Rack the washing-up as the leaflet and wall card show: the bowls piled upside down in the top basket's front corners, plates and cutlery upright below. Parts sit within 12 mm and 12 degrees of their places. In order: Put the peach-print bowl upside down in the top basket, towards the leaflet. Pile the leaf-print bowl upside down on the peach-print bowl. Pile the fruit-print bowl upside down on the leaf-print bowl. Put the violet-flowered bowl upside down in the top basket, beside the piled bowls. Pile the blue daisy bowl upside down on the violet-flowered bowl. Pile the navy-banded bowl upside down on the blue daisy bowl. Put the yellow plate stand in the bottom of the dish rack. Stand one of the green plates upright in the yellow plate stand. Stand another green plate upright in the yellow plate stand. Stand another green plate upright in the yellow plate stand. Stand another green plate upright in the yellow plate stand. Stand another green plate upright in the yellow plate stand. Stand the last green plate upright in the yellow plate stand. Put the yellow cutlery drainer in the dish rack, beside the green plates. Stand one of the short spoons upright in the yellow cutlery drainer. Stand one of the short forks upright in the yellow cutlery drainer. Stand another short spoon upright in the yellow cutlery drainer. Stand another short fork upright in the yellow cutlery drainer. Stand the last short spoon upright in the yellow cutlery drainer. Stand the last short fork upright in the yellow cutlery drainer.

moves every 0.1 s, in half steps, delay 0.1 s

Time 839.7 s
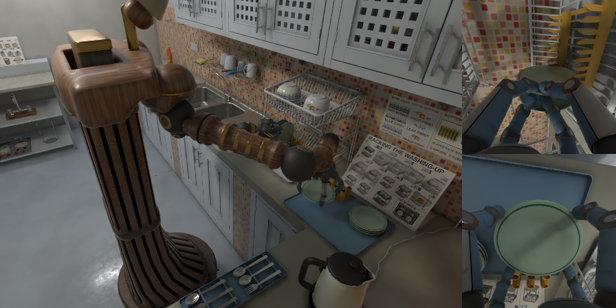C533 R602721513503599514509486599152t500412679i586499679m500585679r414500679e545623417 L570707633578531554521568430020t500518678i517501679m500478677r482498678e416703627

R458472560538496493500 L450478463t500502500m500498501e475514484
R455474559538496495500 L441474449t500501500i501500500m500501501e471518479
R455472559538496495500 L438474435503500501500t500502500i502500500r499501500e472522470
R455474559538494493500 L438472429505502502500m500502500e475520467
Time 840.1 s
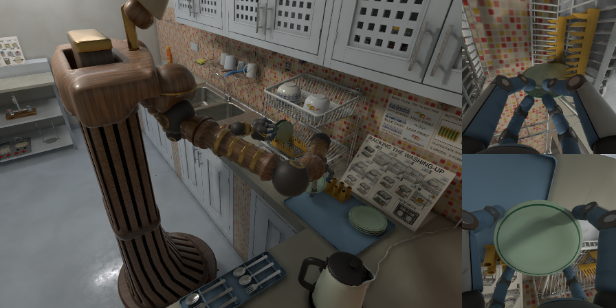C533 R593715527506591540505460591152t500412679i586499679m500585679r414500679e538632408 L559702624579531554521568430028t500522678i522500679m500475679r478500679e408708621

R455474559538494493500 L439470426r499500500e480516469
R456474561538494495500 L439470426503500501500t500502500i502500500m500500501r498500500e487514471
R456476561538492495500 L439468426503500503500t500501500i501500500m500500501e492514471
R455478559537490495500 L439470424503500503500t500502500i502500500m500498500r497500500e494512470
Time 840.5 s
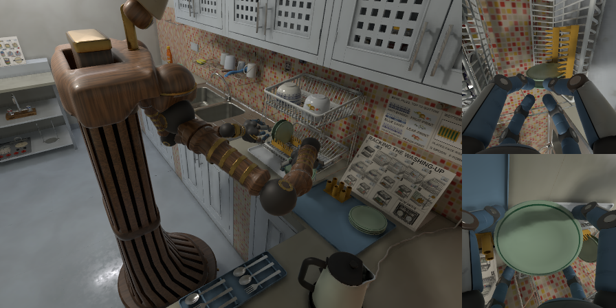C533 R584709541508576564498436576152t500412679i586499679m500585679r414500679e529647404 L546696607579531553518571432029t500524679i524500679m500476679r477500679e404711615

R454480559535488496500 L440474424504500501500t500501500i501500500m500500499r499500500e496510472
R454484559534488494500 L440474424504500501500t500502500i502500500m500498499r498500500e498510471
R453486558534486494500 L439470426503500503500t500501500i501500500m500499500r499500500e503510467
R454486555532484495500 L437468425503500503500t500502500i503500500m500497500r497500500e506510464
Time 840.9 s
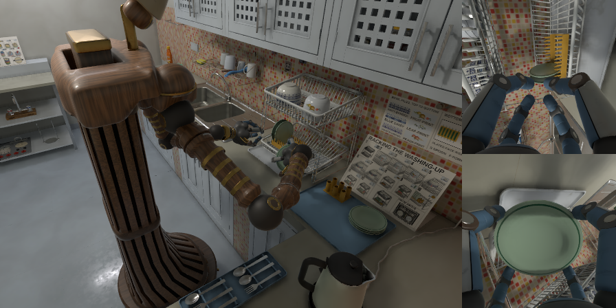C533 R574705555504557582489418557152t500412679i586499679m500585679r414500679e521662406 L533689590579530553517573433032t500526679i525500679m500475679r475500679e402713610

R456486554532482495500r526500500 L436468423505502502500e504512458
R458488554532480495500 L452478445e503512463
R457492552530480495500 L478490476e503506478
R455494552528478496500 Le503502490
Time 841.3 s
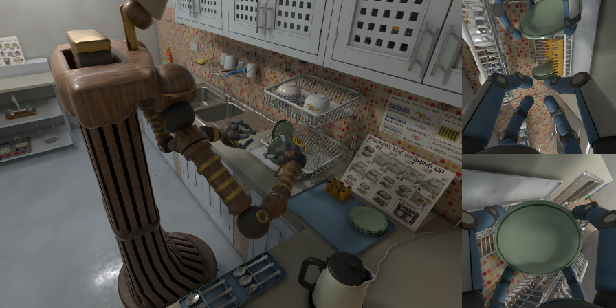C533 R565702567493535593479408533153t500412679i586499679m500584679r414500679e513680415 L522684577580530552515574435035t500527679i528500679m500472679r472500679e403715604

R455492552528476496500
R456492550528476494500
R456492548528476494500
R453490547528476494500e491542574
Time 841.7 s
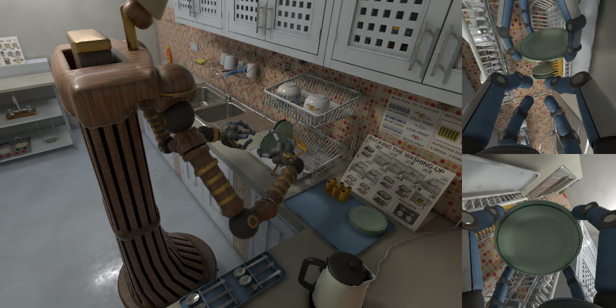C533 R555700579476515596472404508153t500412679i586499679m500584679r414500679e507694431 L522684577579530553515575435036t500527679i528500679m500472679r472500679e403715604

R454490549528476494500e498530571
R466492536520482497500
hold
R496498501502500499500
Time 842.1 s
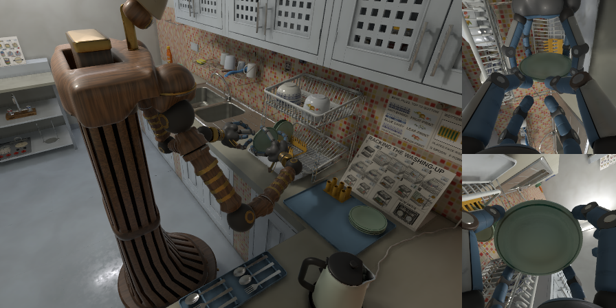C533 R547698587462500592469406487153t500412679i586499679m500584679r414499679e507698442 L522684577579530553515575435036t500527679i528500679m500472679r472500679e403715604

hold
R496498499
L508504510
L526512520
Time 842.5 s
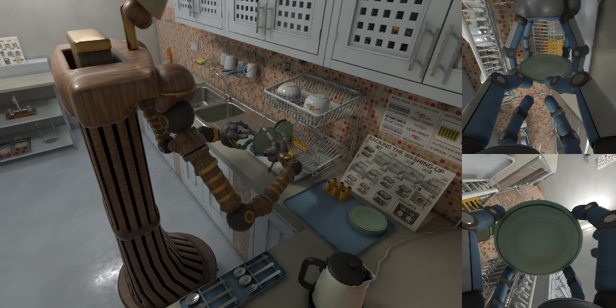C533 R546698587462500593469406487153t500412679i586499679m500584679r414499679e506699442 L522684577580530553515575435036t500527679i528500679m500472679r472500679e403714604

L537516527
L539518526499500498500
L528512519
L510504509
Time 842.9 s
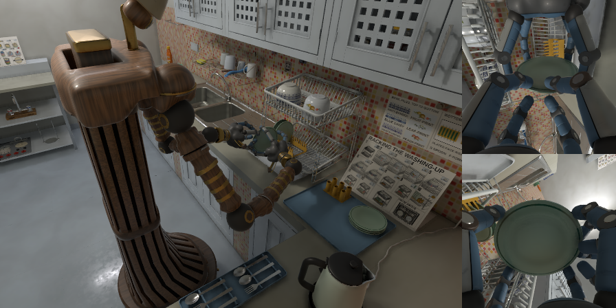C533 R547698587462500593469406487153t500412679i586499679m500584679r414499679e506699442 L531688582579530553515574435036t500527679i528500679m500472679r472500679e404715604

hold
L496498501r501500500
Lt500495500i495500500m500504500r505500500
hold
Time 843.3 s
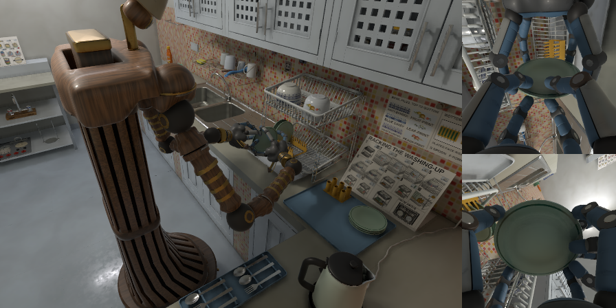C533 R546698587462500593469406487153t500412679i586499679m500584679r414499679e506699442 L532688583580530553515574435036t500527679i528500679m500472679r472500679e404714604

Lt500495500m500505500r505500500
Lt500495500i495500500m500505500r506500500
Lt500495500i495500500m500505500r505500500
Lt500495500i495500500m500505500r506500500
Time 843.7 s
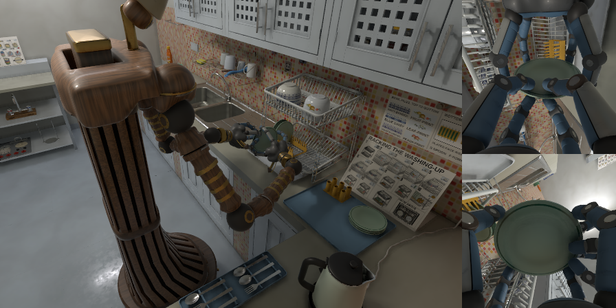C533 R547698587462500593469406487153t500412679i586499679m500584679r414499679e506699442 L532688583580530553515574435023t500521679i522500679m500478679r479500679e404714604

Lt500495500i495500500m500505500r506500500
Lt500495500i495500500m500505500r506500500
Lt500495500i495500500m500505500r506500499
Lt500500499i494500500m500506500r507500499
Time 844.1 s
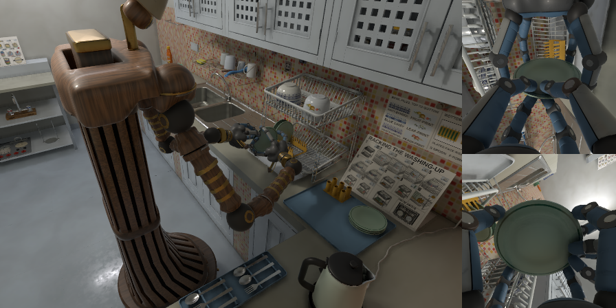C533 R547698587462500593469406487153t500412679i586499679m500584679r414499679e506699442 L532688583580530553515574435013t500515679i517500679m500483679r484500680e404714604

Lt500501499i494500499m500501499r501500499
Li496500499
Rm501475499r526501500 Lt500492497i492500495m501510495r510501494
Lt500486494i484500489m501519490r519500489
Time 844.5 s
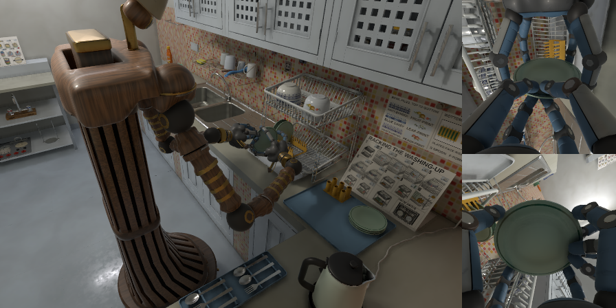C533 R546698587462500593469406487153t500412679i586499679m500584679r414499679e506699442 L532688583580530553515574435013t500516679i513500680m499484679r485499680e404714604

Lt500483491i478500485m501524486r525500485
Li479499486
Li480499487r523502486
hold
Lm502522486
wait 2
Rt500511500i481500500m500482500r519500500
R498498501499500498500t500503500i495500500m500495500r505500500 Li481498488
Rt500499500i501500500m500501500r499500500
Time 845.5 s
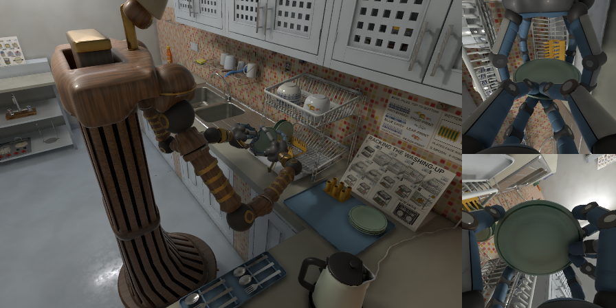C533 R546698587462500593469406487153t500412679i587499679m500585679r414500679e507698442 L532688583580530553515574435006t500512678i511501678m498487679r488499679e404714604

R499498498t500499500i501500500m500501500r499500500 L498496501
R509496471t500498500i501500500m500502500r498500500
R522494439496500499500t500498500i502500500m500502500r498500500e500488466 L496498501
R540492422485502501500t500494500i506500500m500507500r494500500e517466443
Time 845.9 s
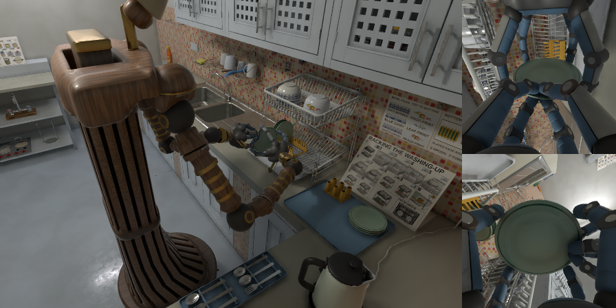C533 R548697583462501593469406488157t500410679i589499679m500587679r412500679e506698438 L532688583580530553515574435005t500512678i511501678m499487678r488499679e404715604

R555490416474506505500t500490500i511500500m500512500r489500500e537444431
R560488414468506505500m500511500e544430429
R557488416465506504500e544424433 L499500509500498500500m503522486r522503486
R555490418465506504500t500499500e541422438 L513500542500490500500
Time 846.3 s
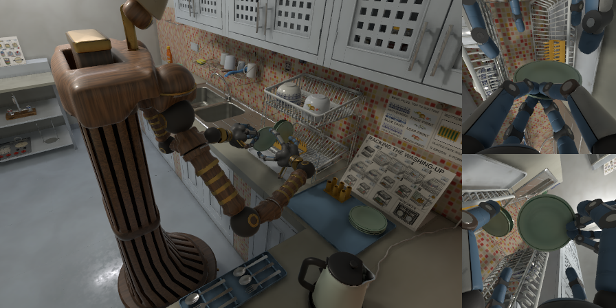C533 R561696564466518592472404508178t500400679i598499679m500598679r402500679e513683421 L532688583579530553515574435005t500512678i511501678m499487678r488499679e404714604

R554490419468506505500i501501500e542420444 L529498575500480500500i482497489
R558490419468506505500e540418451 L537500589500478500500e531498485
R561490421467506503500e539416462 L536502583499480498500e540488515
R561490422467508503500e540414469 L522500554501486497500e530488519
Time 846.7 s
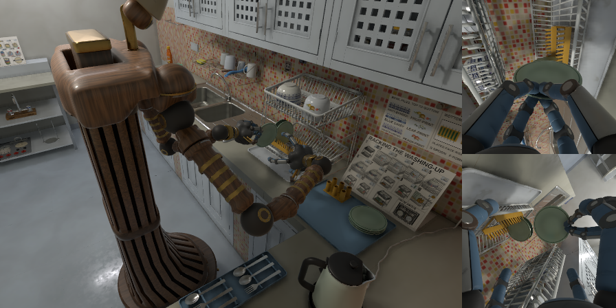C533 R574695545470540587477409534180t500400679i600500679m500599679r401500679e522665410 L539689599571531563524574437005t500512678i511501678m499487678r488499679e410714602

R559492421465508504500e538416476
R559492417465506504500e536418483 L496496501
R559494417467506503500e536420489 L496496499i482496489r522504486
R562502424467508502500e535424498
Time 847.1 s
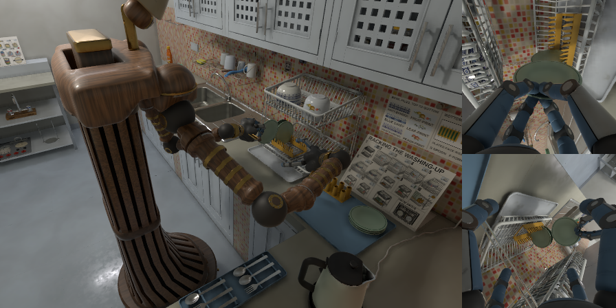C533 R589695526473560576483420557180t500400679i600500679m500599679r401500679e529647405 L541689604568530566527574439005t500512678i511501678m499487678r488499679e411714603

R563508433467510502500e537430508
R568510435466510500500e538434516
R572514434465512498500e538440522
R569520437466512495500e535446526
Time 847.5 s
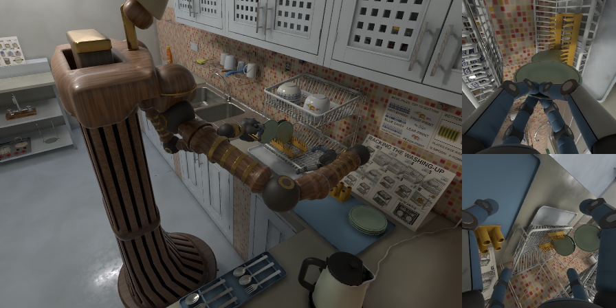C533 R604698510477576560489436576180t500400679i600500679m500599679r401500679e536633407 L541689604568530566527574439005t500512678i511501678m499487678r488499679e411714603

R568524441466512493500e535452532
R575530447466514493500e540462545
R581536454465514491500e545468558 Lt500485491i483495489m504522485r522505485
R580538458465514491500e543474565
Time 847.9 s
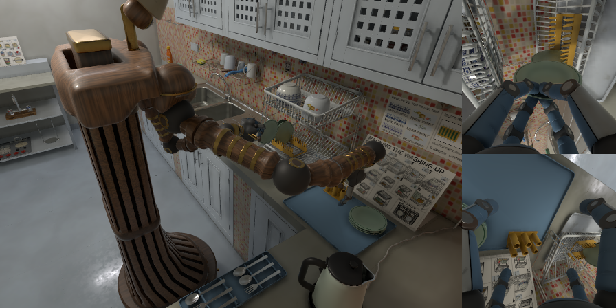C533 R622704496485590541496458591180t500400679i600500679m500599679r401500679e544624416 L541689603569530566527574439005t500512678i511501678m499487678r488499679e411714603

R577538459464514490500e540480569
R578542457464514490500e539490579
R582542455466514489500e542500593 Li484495490r522506486
R580542458466514489500e538508603
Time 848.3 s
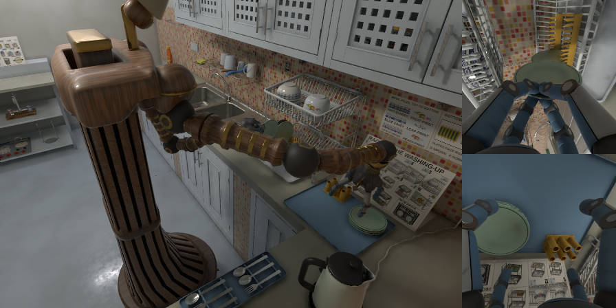C533 R641714485493598518504482598180t500400679i600500679m500599679r401500679e553621432 L541689603568530566527574439005t500512678i511501678m499487678r488499678e411714602

R574538463466512489500
R545524477478508491500
R512508493490504495500
hold
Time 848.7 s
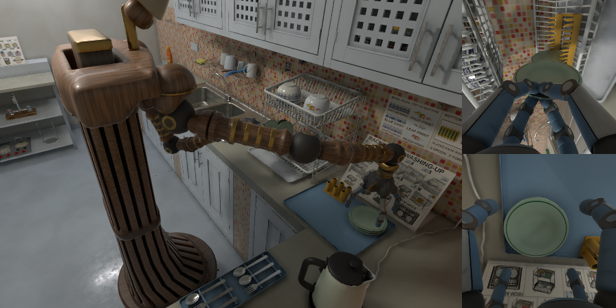C533 R654721478498600501512499599180t500400679i600500679m500599679r401500679e558623447 L541689604568530566527574439005t500512678i511501678m499487678r488499679e411714602

R494498500
hold
hold
L497500503
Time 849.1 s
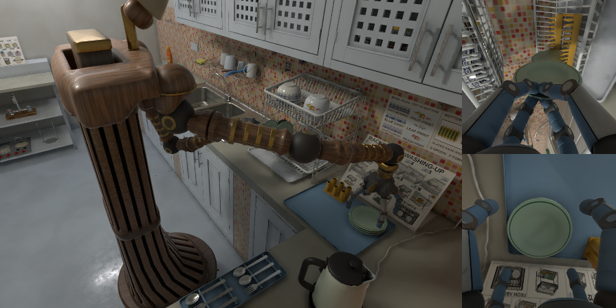C533 R654721477499600500512500599180t500400679i600500679m500599679r401500679e558623447 L541689603569530566527574439005t500512678i511501678m499487678r488499679e411714602

R495498504 L497502503
R495498504
Li484494491m505523485r522507486
hold
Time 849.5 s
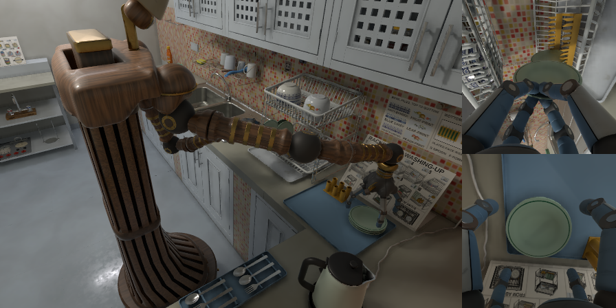C533 R654721478499600500512500599180t500400679i600500679m500599679r401500679e558623447 L541689604569530566527574439005t500512678i511501678m499487678r488499679e410714602

hold
R496522499 L525502523497502499500
R496546499 L556506542
R496558501 L566506548497502499500e548472551
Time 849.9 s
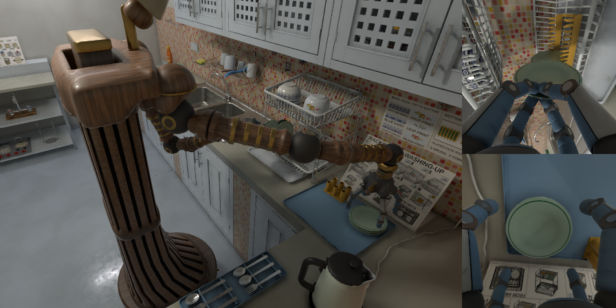C533 R654725478499600500512500599180t500400679i600500679m500599679r401500679e558627450 L545690607569530566527574438005t500512678i511501678m499487678r488499679e414712606

R496554501499500498500 L564504547497504499500e546470549
R492538503 L563502550497504497500e540472545
R494518500 L561500550499504496500t501485491i485493491r522508486e538472541
R496506499 L557500552499504496500e535470538
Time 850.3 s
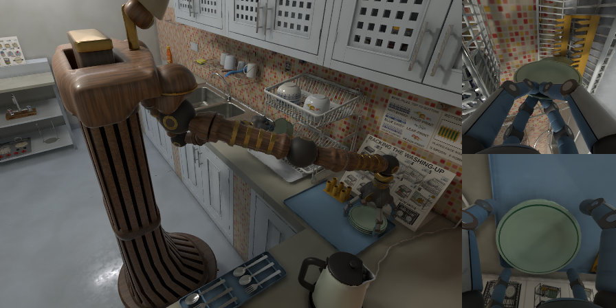C533 R654736478499600500512500599180t500400679i600500679m500599679r401500679e557633454 L560691618570531565527572436005t500512678i511501678m499487678r488499679e424706616

Rt500504500i497500500m500497500r503500500 L554506549e533472533
Rt500506500i495500500m500495500r505500500 L547516541497504499500
Ri495500500m500495500r505500500 L538524533
R496496499t500503500i495500500m500495500r505500500 L526528525
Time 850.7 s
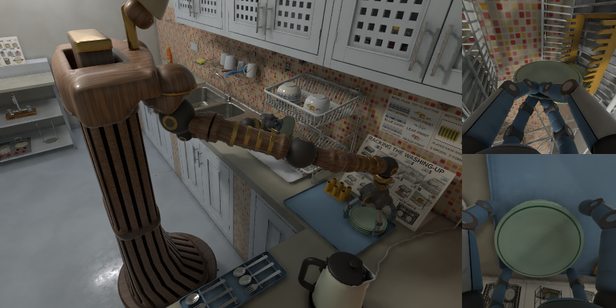C533 R654737478500600500512500599172t500404679i596500679m500596679r404500679e557633454 L572694627571531563526571435005t500512678i511501678m499487678r488499679e429701620

Ri495500500m500495500r505500500 L519530518
Rt500501500i495500500m500495500r505500500 L510532509
Rt500502500i494500500m500495500r505500500 L501530504e498500501
R494496502t500503500i494500500m500495500r505500500 L496528499e498500501
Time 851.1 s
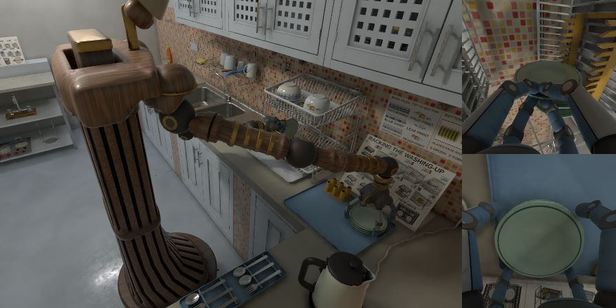C533 R654737478500600500512500599164t500407679i591500679m500591679r410500679e557633454 L577702630572531563526571435005t500512678i511501678m499487678r488499679e429701620

Rt500504500i494500500m500495500r505500500 L496526499
Rt500504500i499500500m500499500r501500500 L496524495t501484490i485492490
Rt500504500 L496520495
Rt500504500 L495512498
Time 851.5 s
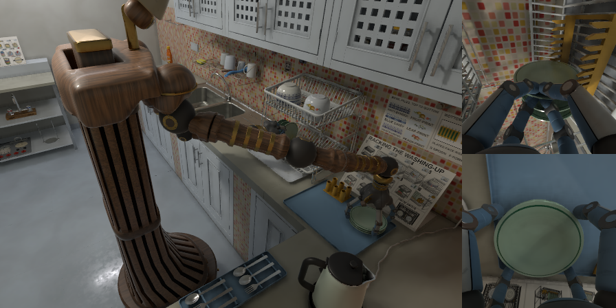C533 R654737478500600500512500599158t500411679i588500678m500588679r412499678e557633454 L576708630572531562526571435005t500512678i511501678m499487678r488499679e428703618

Rt500499500i497500501m500497501r503501501
Rt500506501i487500501m500487501r512501501
Rt500512501i478500501m500477501r522500501
Rt500518501i472500500m500473500r528500500
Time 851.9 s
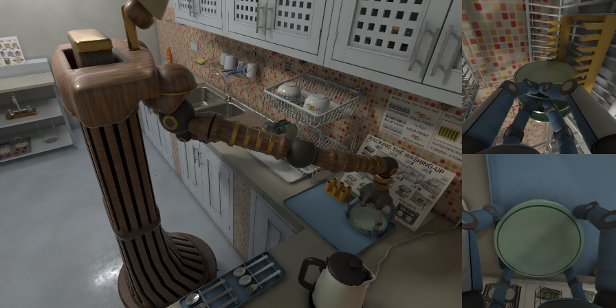C533 R654737478500600500512500599154t500413679i587500679m500586679r413499679e557633454 L576709630572531562526571435005t500512678i511500678m499487678r488499679e427703618

Rt500517500
R494496500 L497496499t501484490i485492491r522509485
R493494498
hold
hold
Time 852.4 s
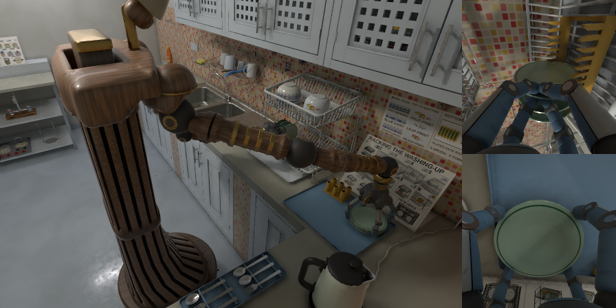C533 R654737478500600500512500599153t500413679i586500679m500586679r414499679e557633454 L576709629572531562526571435005t500512678i511500678m499487678r488499679e427703618

hold
R496482499 L496496501t501491495i492496496m503513492r512504493
R494464500 Lt500499500i499500500m500501500r501501500
R494440500502500499500 Lt500501500i501500500m500499500r499500500
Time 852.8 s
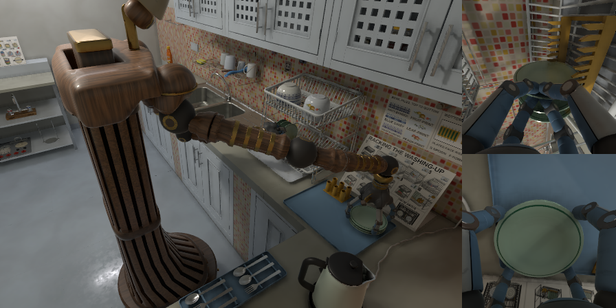C533 R654733478500600500512500599153t500413679i586500679m500586679r414499679e557631451 L576708630572531562526571435006t500512678i512501678m499487679r487499679e427703618

R488424502504498499500e504456469 L496498499t500502500i502500500m500499500r499500500
R476426511508496499500 L492498496t500502499i502499499m501499499r499501499
R459440523517496500500 L490496495t500502499i503499499m501498499r498501499
R439456537527494503500 L484492491t500507500i508499500m501494499r493501499
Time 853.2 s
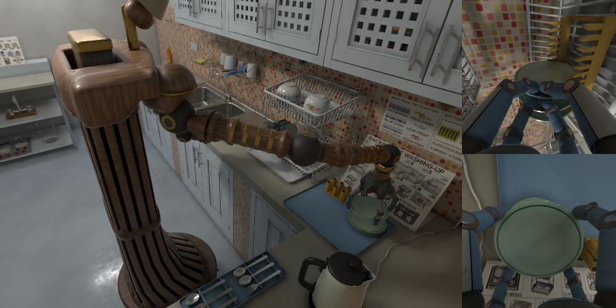C533 R650719481501600506510494599153t500413679i586500679m500586679r414499679e555621437 L575708629572531562526571435011t500515678i514501678m499485679r485499679e427703618

R422464550533490503500e466502419 L475488484t500508501i509499501m502492500r492501500
R415468559537488502500e461514421 L459482468t500505501i506500501m501495501r494501500e481512490
R415468559537488502500e460528430 L446476458t500502501i503500501m501497501e474516482
R417470560537490503500e459540440 L440474447500502500500e468522471
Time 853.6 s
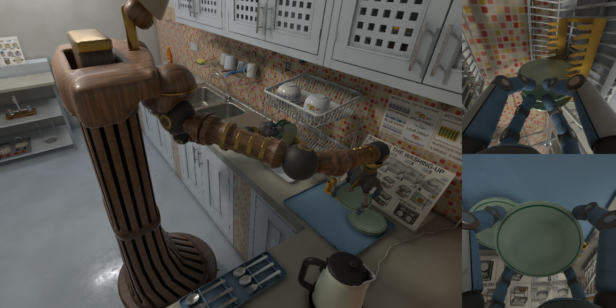C533 R632712493499595530502470595153t500413679i586500679m500586679r414499679e546622417 L567704622572531562526571435025t500522679i522500679m500478679r478500678e421707614

R420470561539490503500e459548451 L436472442503504501500t500501500i502500500m500499500r498500500e462524467
R417474560539488503500e456556456 L434470437503506501500e461524463
R417474558539488503500e456560461 L431470434503506501500t500502500i503500500m500498500r498500501e461524457
R419478557537488502500e455568470 L429470432503504501500t500502500i502500500m500498500e459524451
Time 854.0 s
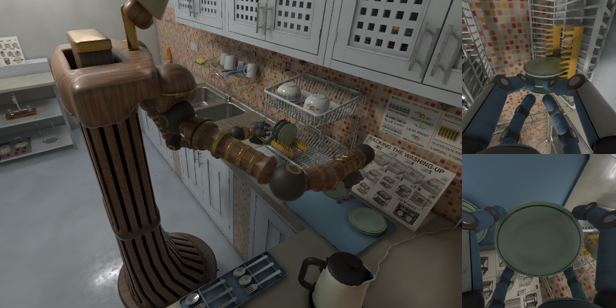C533 R614706507495583555495445583153t500413679i586500679m500586679r414499679e535632405 L553698608575531559522572434027t500523679i523500679m500477679r477500679e411713605

R419480559536488500500e456572480 L427470435502504499500t500503500i502500500m500497500r498500500e456520448
R425482563536488500500e460574489 L426470437503504501500t500502500e456516454
R430482566534488500500e466574500 L424468438503504501500t500502500i502500500m500498500r498500500e467508480
R429486573534488500500e467578510 L428468437503504501500
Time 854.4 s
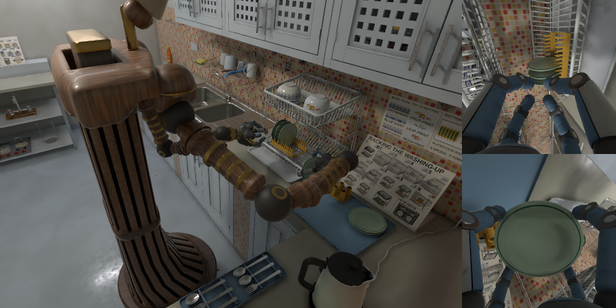C533 R598701521489567574488426566153t500413679i586500679m500586679r414499679e526647401 L538691592577531555518573434032t500526679i525500679m500474679r475500679e401716597

R426492578533488498500e468580516 L431470438503504501500t500502500i503500500m500498500r497500500
R428494582531488497500e471580525 L432472435501506502500i502500500
R431494580529488498500e476578532 L435476438501504502500
R434494581529488498500e478574540 L458486462
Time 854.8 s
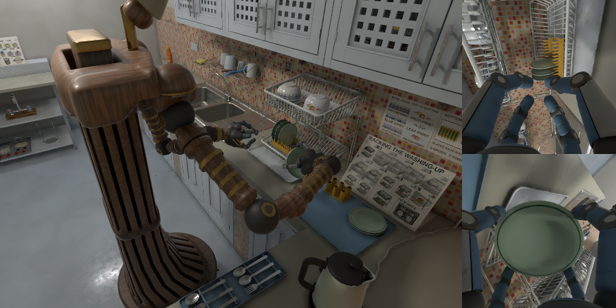C533 R582700539483548586481413545153t500413679i586500679m500586679r414499679e519663406 L523685579580531552515574434035t500528679i528500679m500473679r472500679e399716602

R437496585528488496500e481572547 L484496486500500500500
R440500586528488496500e481572554
R435500585528488496500e478572557
R435500583528488494500e475568560
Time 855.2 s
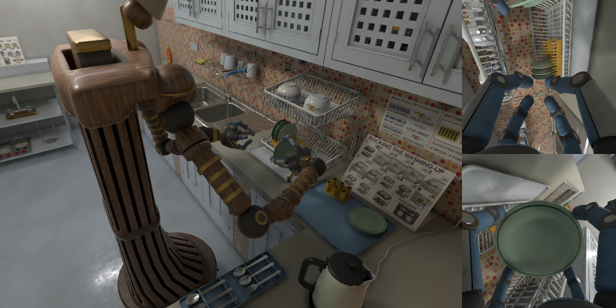C533 R569699558475529592475406523153t500413679i586500679m500586679r414499679e515679417 L522685577580531552514574434036t500528679i528500679m500473679r472500679e400716601

R434500581528488494500e475566565
R432500582528488496500e475562571
R433502584528488496500e476558575
R435500585528488496500e479552576
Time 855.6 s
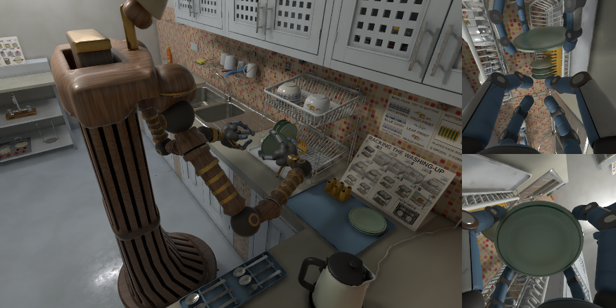C533 R554699577467510594470405500153t500413679i586500679m500586679r414499679e509693432 L521685577580531552514574434036t500528679i528500679m500473679r472500679e400716601

R441496577524490496500
R463494545514494497500
R486498514
hold
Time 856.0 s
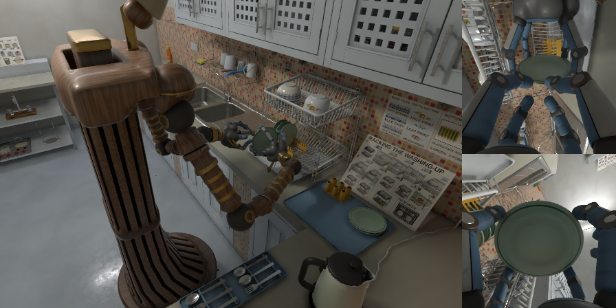C533 R546698588462500593468406487153t500413679i586500679m500586679r414499679e506699442 L521685577580531552514574434036t500528679i528500679m500473679r472500679e400716601

hold
hold
hold
hold
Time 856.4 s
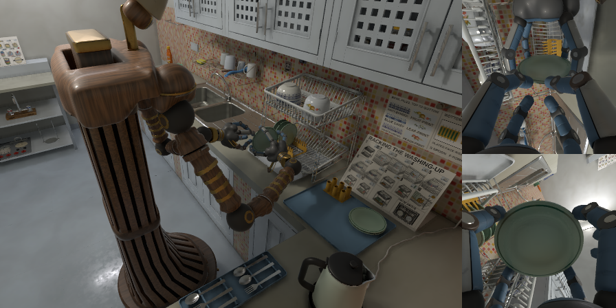C533 R546698588462500593468406487153t500413679i586500679m500586679r414499679e506699442 L521685577580531552514574434036t500528679i528500679m500473679r472500679e400716601

R499500503
hold
R498498501
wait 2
L516506514502500499500
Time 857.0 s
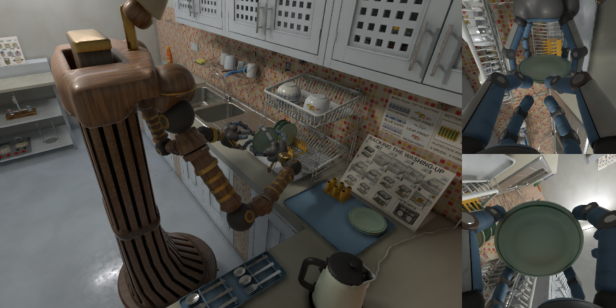C533 R546698588462500593468406487153t500413679i586500679m500586679r414499679e507699442 L521685577580531552514574434036t500528679i528500679m500473679r472500679e400716601

L533512526
L541516530
L537516527
L521508516502500499500
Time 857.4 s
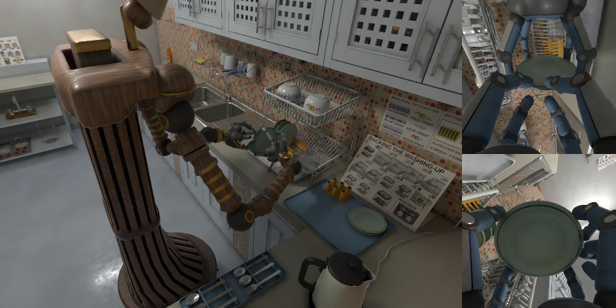C533 R546698588462500593468406487153t500413679i586500679m500586679r414499679e507699442 L529688582579530553515575435036t500528679i528500679m500473679r472500679e400716599

hold
L496500499500502500500
Lt500497500i498500500m500503500r502500500
Lt500494500i495500500m500505500r505500500
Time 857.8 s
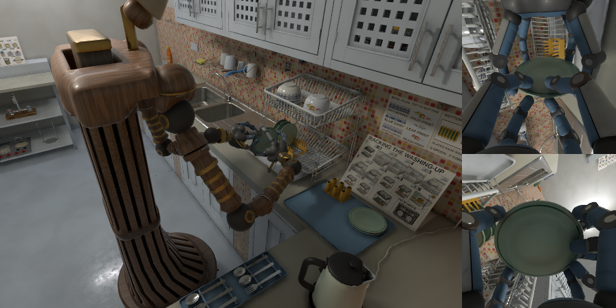C533 R546698588462500593468406487153t500413679i586500679m500586679r414499679e506699442 L531689583579530553514575436036t500528679i528500679m500473679r472500679e400716600

hold
Lt500494500i495500500m500505500r505500500
Lt500494500i495500500m500505500r505500500
Lt500494500i495500500m500505500r505500500
